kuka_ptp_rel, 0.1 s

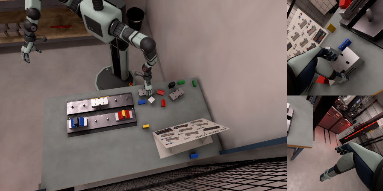R joints 152 19 32 108 38 -9 -9, 539 -159 1178, 0 0 -100, 100 0 0, 81, tips 13 -10 103, 18 89 104, 3 90 105, -11 90 102. L joints 148 52 -73 131 -43 37 -42, 200 526 930, 1 0 -100, -65 -76 0, 70, tips 13 2 104, 17 -80 106, 4 -81 106, -10 -81 103. Torso joints 821. Base. Camera 753 757 2129, -38 -17 -91, -55 83 8

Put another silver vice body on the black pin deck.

R: PTP_REL {A1 0.00, A2 0.07, A3 -0.04, A4 0.02, A5 -0.03, A6 0.02, A7 -0.05}
L: PTP_REL {A1 -0.26, A2 0.85, A3 0.70, A4 -0.30, A5 0.29, A6 0.56, A7 -0.29}
L: GRIP(63.5)
L: SET_thumb({thumb_x 0.0, thumb_y -3.0, thumb_z 0.0})
L: SET_index({index_x 0.0, index_y 4.1, index_z 0.0})
L: SET_middle({middle_x 0.0, middle_y 4.8, middle_z 0.0})
L: SET_ring({ring_x 0.0, ring_y 3.8, ring_z 0.0})
